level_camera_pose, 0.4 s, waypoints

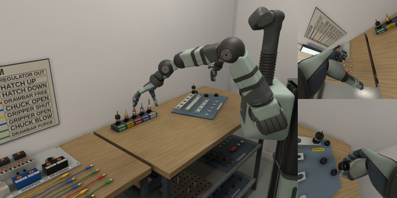R 496 554 1910, 0 100 -1, -8 1 100, 28, tips 12 19 105, 20 59 105, 5 60 105, -8 36 47. L -24 424 1076, 0 100 0, 98 0 -19, 81, tips 13 10 103, 18 -89 104, 3 -89 105, -11 -90 102. Base. Camera 1579, -1 35 94, 100 3 0
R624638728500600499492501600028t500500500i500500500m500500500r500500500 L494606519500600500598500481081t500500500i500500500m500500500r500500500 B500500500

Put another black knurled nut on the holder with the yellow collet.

R624638728501600499493501600013t500507499i500497499m500495499r500499502 B501501506
